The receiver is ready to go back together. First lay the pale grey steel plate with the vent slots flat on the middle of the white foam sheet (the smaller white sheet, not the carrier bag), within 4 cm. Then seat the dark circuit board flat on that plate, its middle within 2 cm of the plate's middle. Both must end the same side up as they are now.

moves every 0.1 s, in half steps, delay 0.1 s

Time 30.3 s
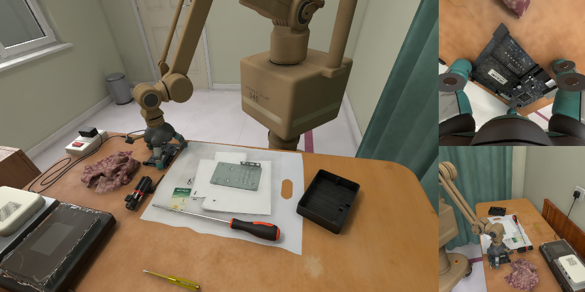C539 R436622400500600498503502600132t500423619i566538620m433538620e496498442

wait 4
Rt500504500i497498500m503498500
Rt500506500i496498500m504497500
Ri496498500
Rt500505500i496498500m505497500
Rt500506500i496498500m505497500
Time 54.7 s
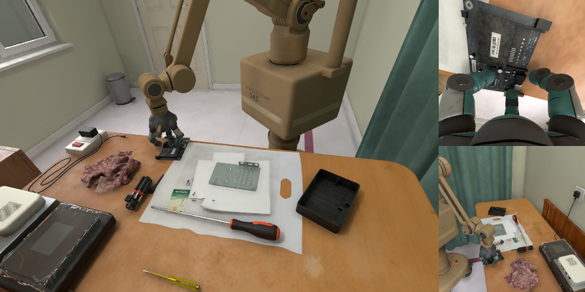C539 R437619417500600504410498544052t500457619i537521619m479512621e495492449

Ri502501500m478513495
Rm487508497
Rm498501500
R500496500m503498502
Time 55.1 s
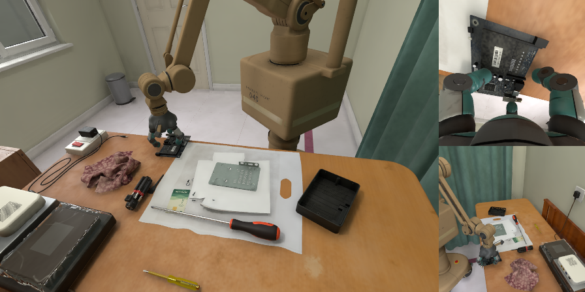C539 R436619417500600504410498544075t500454619i540523620m455526617e495492449

Rm505497503
R499496502
hold
R500498500
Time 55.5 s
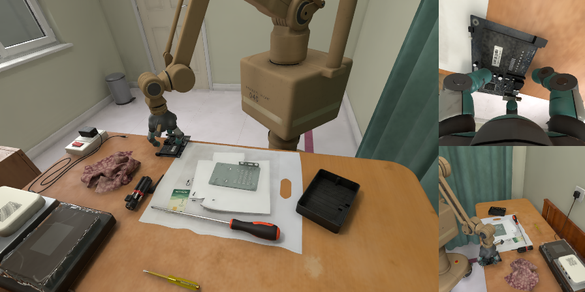C539 R436618417500600504410498544072t500454619i540523619m459524619e495492449

hold
hold
hold
hold
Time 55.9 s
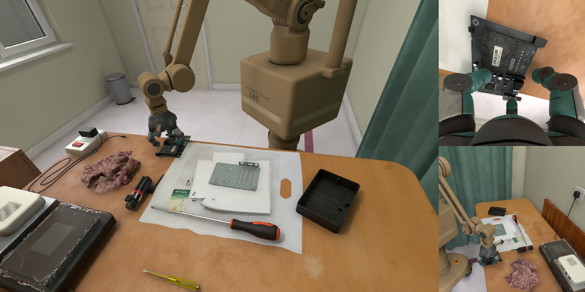C539 R436618417500600504410498544071t500454619i540523619m460523620e495492449

hold
hold
hold
hold
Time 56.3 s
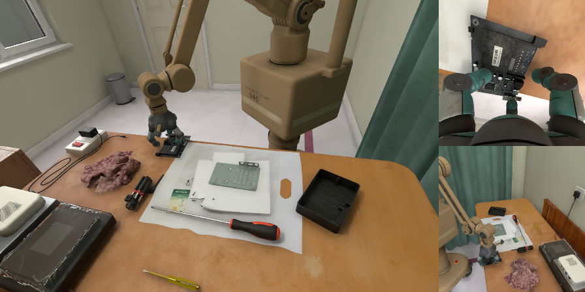C539 R436618417500600504410498544071t500454619i540523619m460523620e495492449

hold
hold
hold
hold
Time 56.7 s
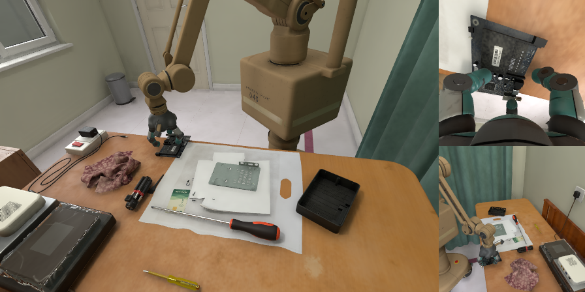C539 R436618417500600504410498544071t500454619i540523619m460523620e495492449

hold
hold
hold
hold
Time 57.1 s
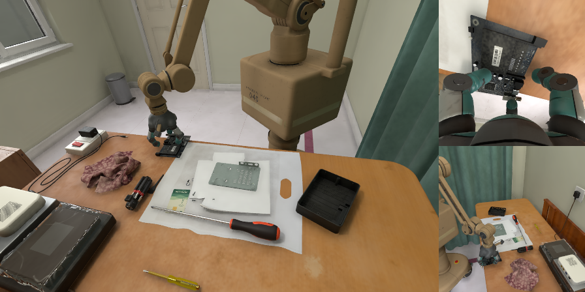C539 R436618417500600504410498544071t500454619i540523619m460523620e495492449

hold
hold
R500498500502500501500
R502494501504498501500
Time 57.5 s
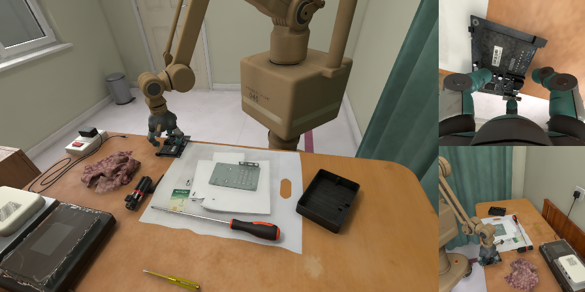C539 R436618417500600504410498544071t500454619i540523619m460523620e495492449

R504492499506496500500
R506490500508496501500
R508492503508496501500
R511494504508496501500
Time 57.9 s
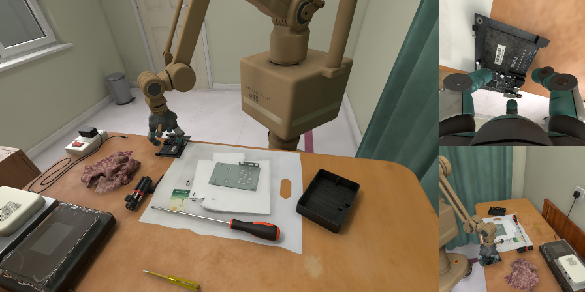C539 R437617417499600509409496542071t500454619i540523619m460523620e496491448

R511494504508496501500
R512496502508496501500
R511498500508496501500
R511502500508496501500
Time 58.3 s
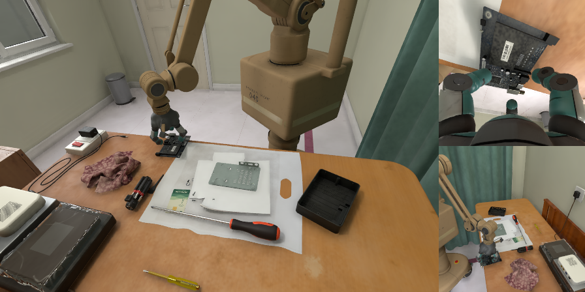C539 R439616418498599515408493539071t500454619i540523619m460523620e498490447

R510504502508496501500
R509506503
R509508503502498501500
R506508502502498501500
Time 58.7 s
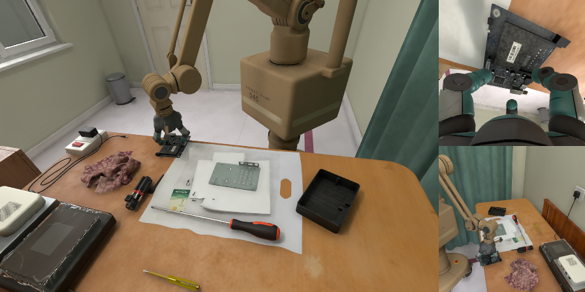C539 R441617418497598519407491536071t500454619i540523619m460523620e499491445

R502508501
R502508501
hold
R500502500
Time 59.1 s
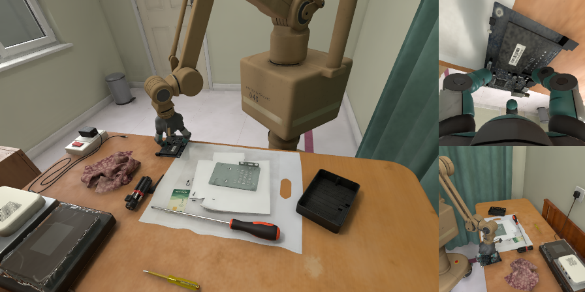C539 R442619418497598520407490535071t500454619i540523619m460523620e498492444

hold
hold
hold
hold
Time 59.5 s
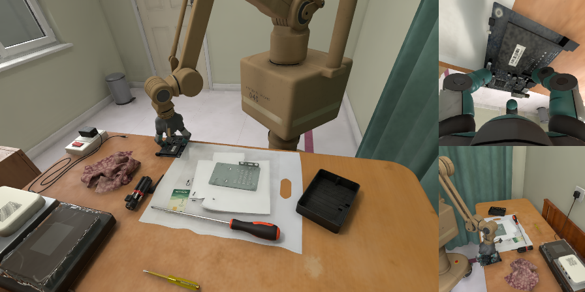C539 R442619418497598520407490535071t500454619i540523619m460523620e498492444

hold
hold
hold
hold
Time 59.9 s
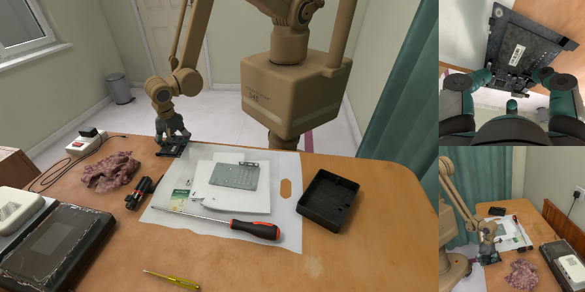C539 R442619418497598520407490535071t500454619i540523619m460523620e498492444

hold
hold
hold
hold
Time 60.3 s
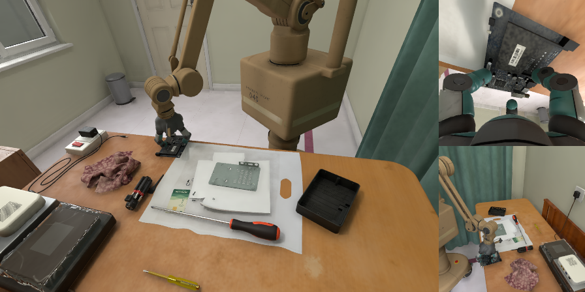C539 R442619418497598520407490535071t500454619i540523619m460523620e498492444

hold
hold
hold
hold
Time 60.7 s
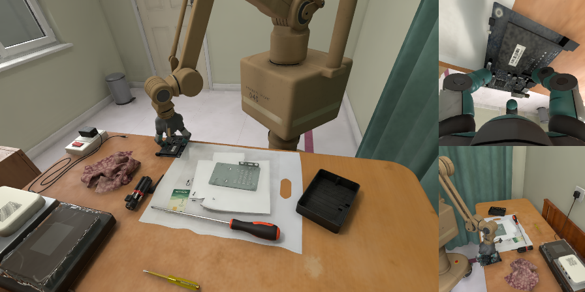C539 R442619418497598520407490535071t500454619i540523619m460523620e498492444

hold
hold
hold
R502500501
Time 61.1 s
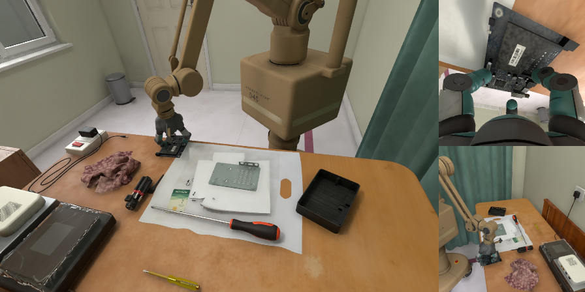C539 R442619418497598520407490535071t500454619i540523619m460523620e498492444

R501500503
R501500504
R502500507
R504502508
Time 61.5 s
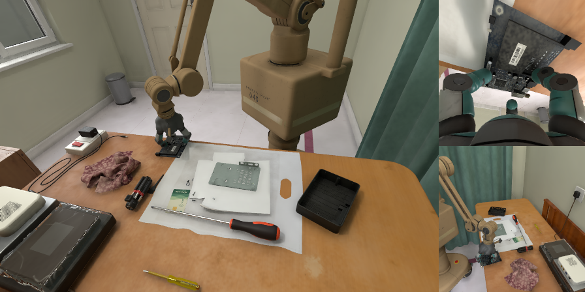C539 R442619419497598520407490535071t500454619i540523619m460523620e498492444

R504502508
R500500500
hold
hold
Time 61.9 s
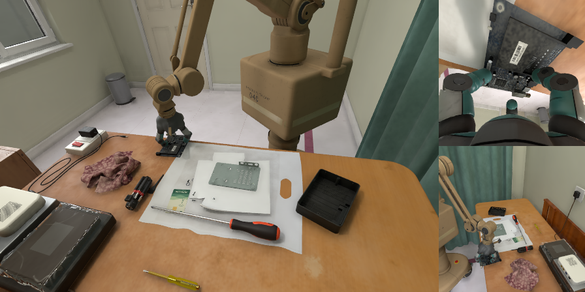C539 R442619419497598519407490535071t500454619i540523619m460523620e498492445

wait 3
Ri501501501
hold
hold
R501502503
R502502505
R500500500
hold
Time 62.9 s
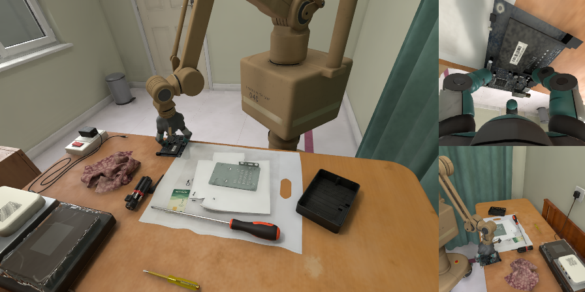C539 R443619420497598519407490535072t500454619i540523620m460523620e498492445

hold
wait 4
R500502500500500500500
R500500500499500502500
hold
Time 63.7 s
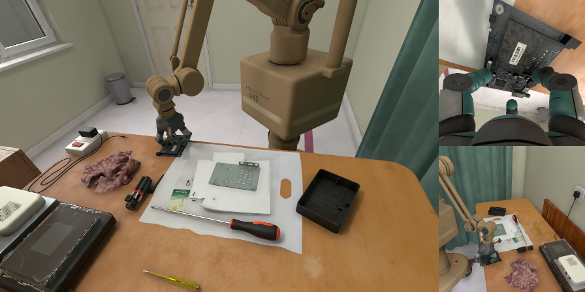C539 R442619419497598519407490535071t500454619i540523620m460523620e498492445

R501498503
R502498505i501501500
R502500505
R502500505i500500499
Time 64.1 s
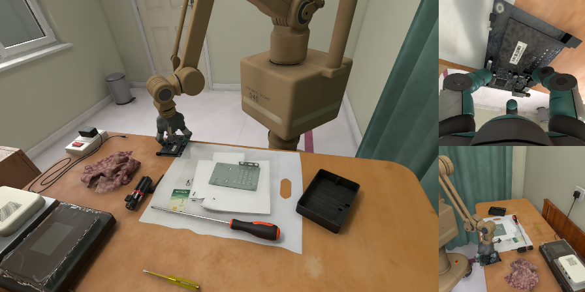C539 R443619420496598519407489535072t500454619i540523620m460523620e498491445

R502500505
R502500507
R501500509
R501500509
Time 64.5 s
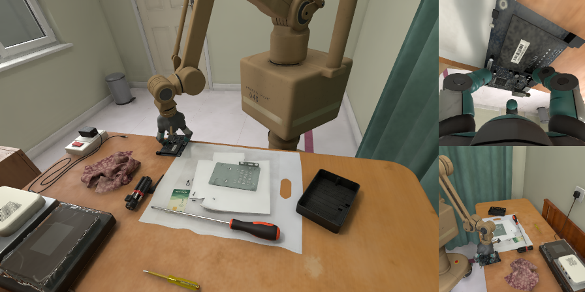C539 R443619421496598519407489535072t500454619i540523619m460523620e498491445

R504498508
R504498508
R504498508
R502500507
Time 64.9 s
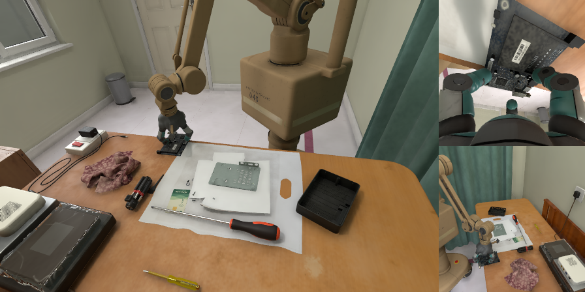C539 R444619423496598519407489535072t500454619i540523619m460523620e498490446

R502500505
R501500504
hold
hold
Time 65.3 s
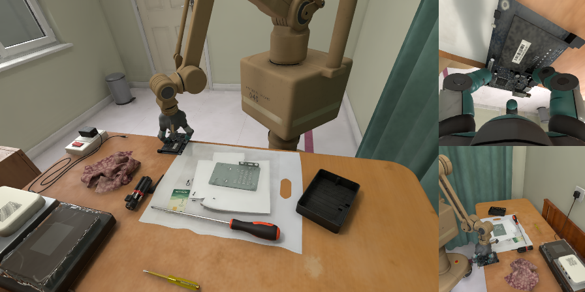C539 R444619424496598519407489535072t500454619i540523619m460523620e498490446

hold
hold
hold
hold
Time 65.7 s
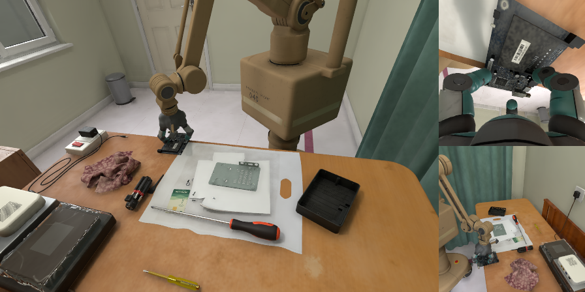C539 R444619424496598519407489535072t500454619i540523619m460523620e498490446

hold
R501498503
hold
R501500504
R501500504500502500500
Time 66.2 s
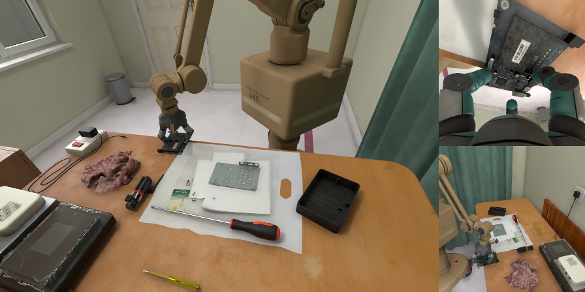C539 R444619424496598519407489535072t500454619i540523619m460523620e498490447

R502498505500504500500
R502498505500504500500
R502500505500504500500
R502500505
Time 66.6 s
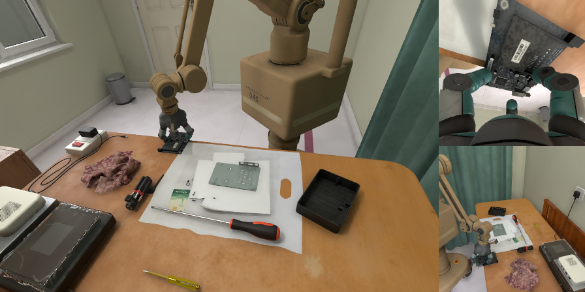C539 R444619425496598519408489538072t500454619i540523619m460523620e498490447

R503500503500502500500
hold
hold
R499498502
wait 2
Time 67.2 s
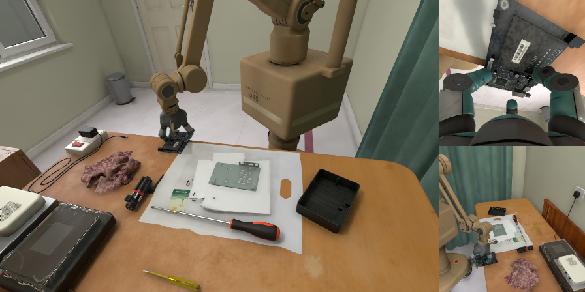C539 R444619426497598519408489539072t500454619i540523619m460523620e498490447

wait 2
R500498500
R501494498
R501494498
R501494498
hold
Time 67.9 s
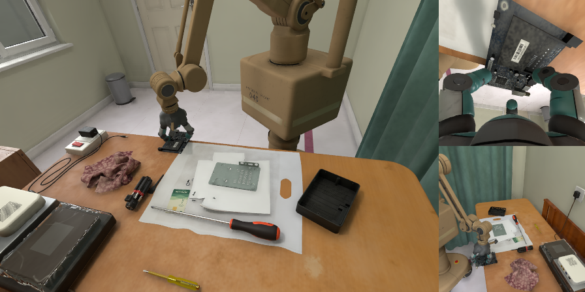C539 R444618426497598519408489539072t500454619i540523619m460523620e498489447

hold
hold
R500496500
R500494500
R500492500
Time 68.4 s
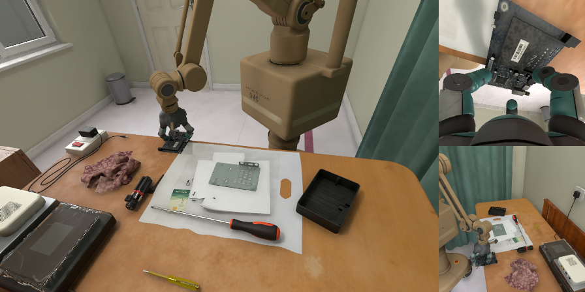C539 R444618426497598519408489539072t500454619i540523619m460523620e498489447

R500490500t500498500i502501500m498501500
R501488503500502500500t500494500i505503500m495503500
R501486503t500491500i507504500m492504500
R501486504502506501500t500489500i509505500m490506500
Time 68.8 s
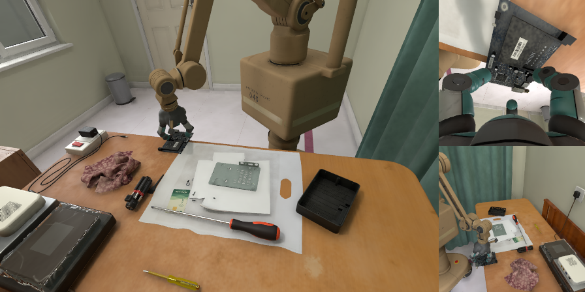C539 R444616426497598519409489539075t500452619i542524619m459524620e499487448

R502488505502508501500t500488500i510506500m490506499
R504490506500512500500t500488500i511506500m489506499
R505490508501514498500t500488500i512507500m489506500
R505490510503514499500t500489500i511507500m489506500
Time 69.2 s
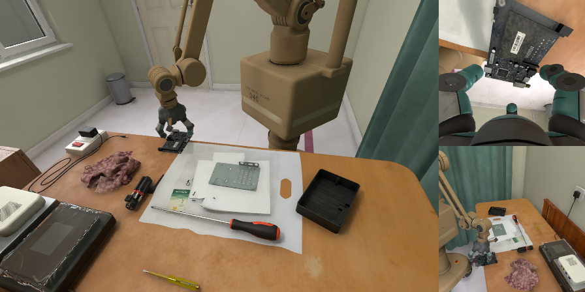C539 R445613427498598520411489545099t500439620i552530619m448530620e500485449

R505492510503516499500t500492500
R505494510502516501500
R505494510502516501500
R505496510503516499500
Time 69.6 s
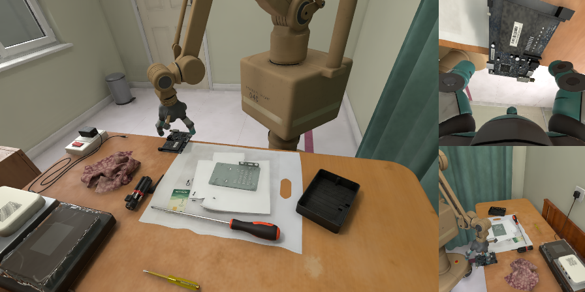C539 R446612429501598522417489554122t500428620i562536620m438536620e500484450

R504498512501516498500
R504500512501516498500
R506502513503514499500
R507504511502512501500
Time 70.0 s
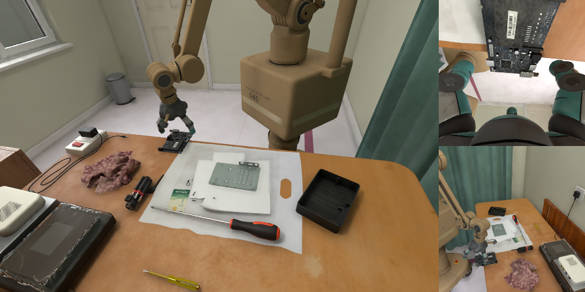C539 R447611431504597522424489564124t500427620i563536620m438536620e500484451

R505506510500510500500
R505506510500506500500
R504508508500504500500
R502510507
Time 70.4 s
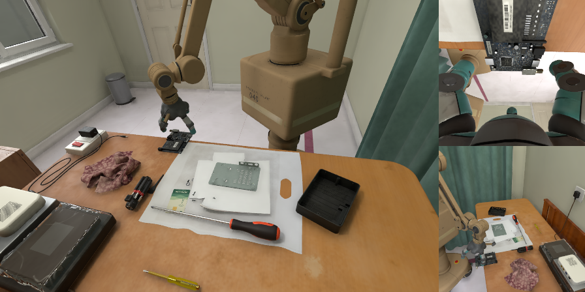C539 R448613433506597523429488569124t500427620i563536620m438536620e499484452

R502510505
R501510503
R501510503
hold
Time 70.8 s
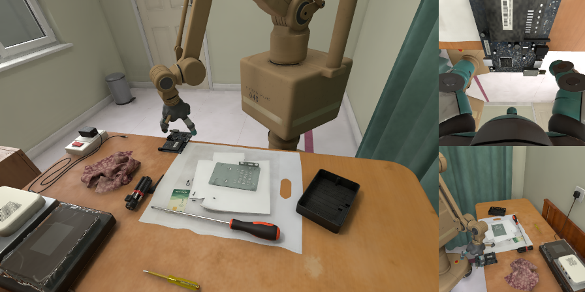C539 R448615434506597522429488570124t500427620i563536620m438536620e498486452

R501504503
hold
R500500500
hold
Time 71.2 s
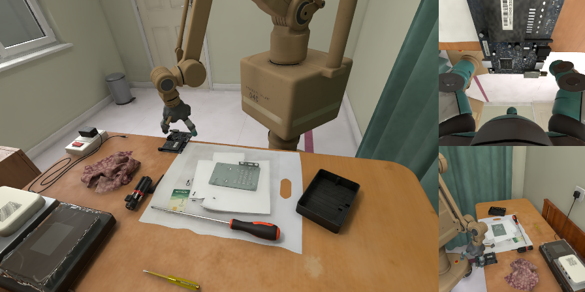C539 R448616435506597522429488570124t500427620i563536620m438536620e497487451

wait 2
R500500500
R500502500
R500504500
R499506502
R499506502
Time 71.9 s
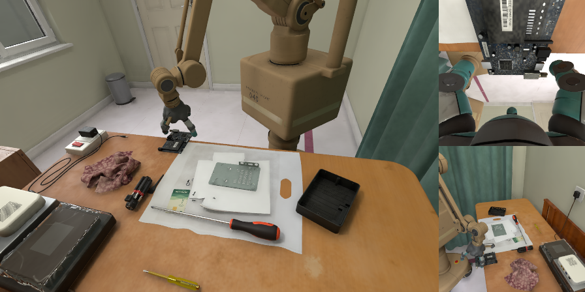C539 R448617434506597522429488570124t500427620i563536620m438536620e497487451

R501506503
R501506503
R500508500
R500508500
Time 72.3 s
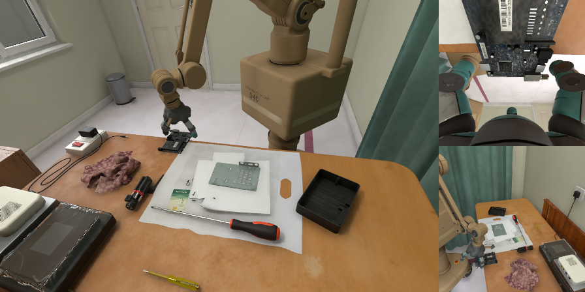C539 R448618435506597522429488570124t500427620i563536620m438536620e496488451

R500506500
R500504500
hold
hold
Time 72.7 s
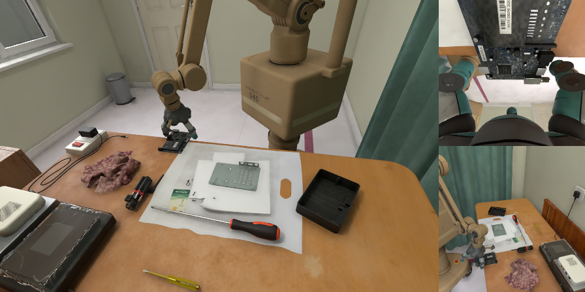C539 R448620435506597522429488570124t500427620i563536620m438536620e496490451

hold
R500500500
hold
R500502500
R502504501
R501504503
R501504503
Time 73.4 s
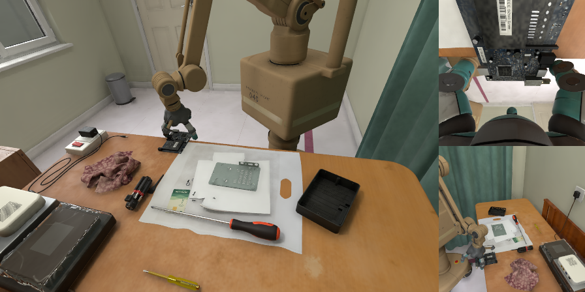C539 R448621435506597522429488570124t500427620i563536620m438536620e496490451

R499504502
R500504500
hold
R502502501
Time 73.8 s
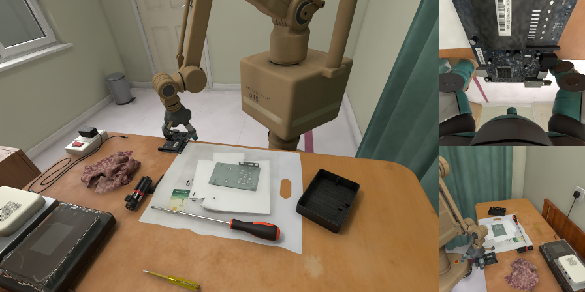C539 R448622435506597522429488570124t500427620i563536620m438536620e495491450

R500502500
R498502499
hold
hold
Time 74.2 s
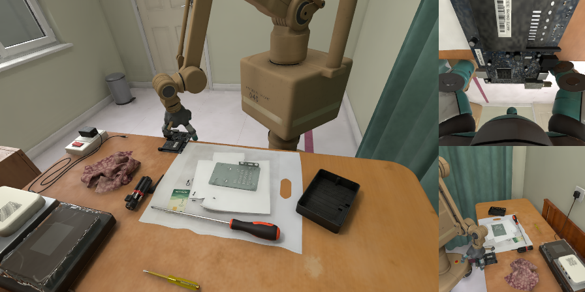C539 R448622435506597522429488570124t500427620i563536620m438536620e495491450

hold
Rt500504500i497498500m503498500
R500500500t500505500i496497500m504498500
Rt500505500m504498500
Rt500505500i496498500m504498500
Rt500505500i496497500m504497500
Rt500501500i499500500m504497500
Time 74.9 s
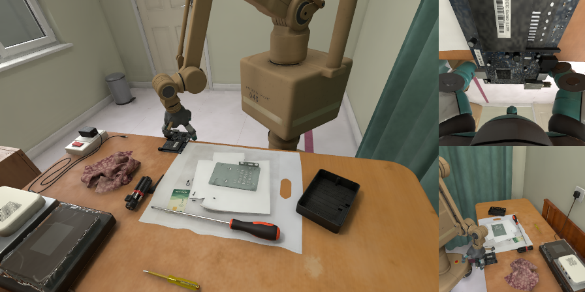C539 R448622435506597522429488570114t500433620i559534620m441534620e495492450

Rt500499500m504497500
Rm504497500
Rm505497500
hold
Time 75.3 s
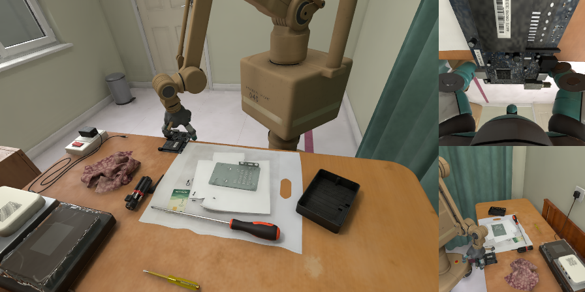C539 R448622435506597522429488570110t500433620i559534619m447531619e495492450

Rm505497500
Rm505497500
hold
Rm504497500
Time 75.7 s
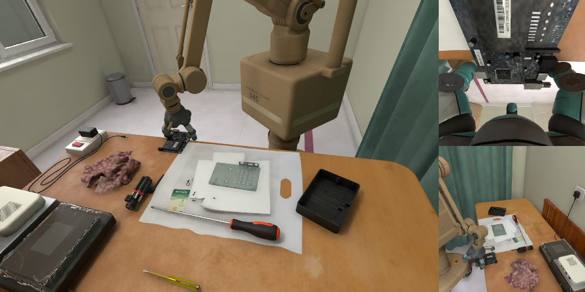C539 R448622435506597522429488570106t500433620i559534619m452528619e495492450

Rm504497500
Rm504497500
Rm504497500
Rm504498500
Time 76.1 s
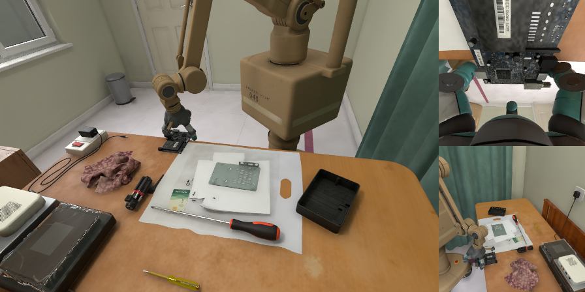C539 R448622435506597522429488570103t500433620i559534619m456525619e495492450

Rm504498500
Rm504498500
Rm504498500
Rm504498500
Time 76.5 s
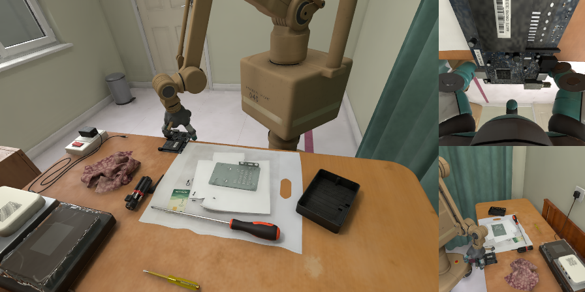C539 R448622435506597522429488570100t500433620i559534619m460523620e495492450

Rm504498500
Rm504498500
Rm504498500
Rm504498500
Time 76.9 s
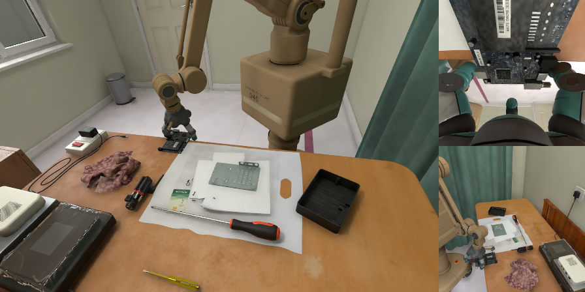C539 R448622435506597522429488570097t500433620i559534619m464521620e495492450

Rm504498500
Rm504498500
Rm504498500
Rm504498500
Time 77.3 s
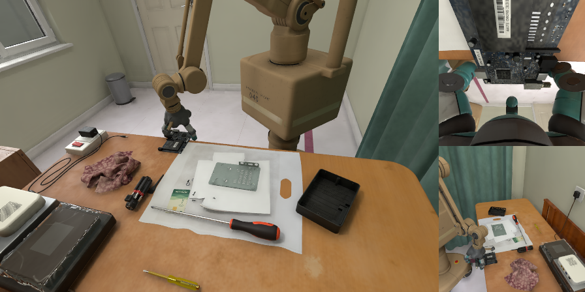C539 R448622435506597522429488570094t500433620i559534619m468519620e495492450

Rm504497500
Rm504497500
Rm504497500
Rm505497500
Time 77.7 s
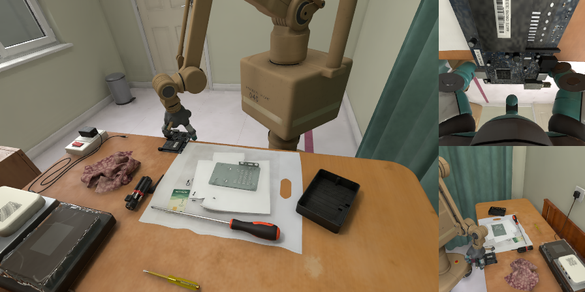C539 R448622435506597522429488570091t500433620i559534619m472516620e495492450

Rm505497500
Rm505497500
Rm505497500
Rm505497500
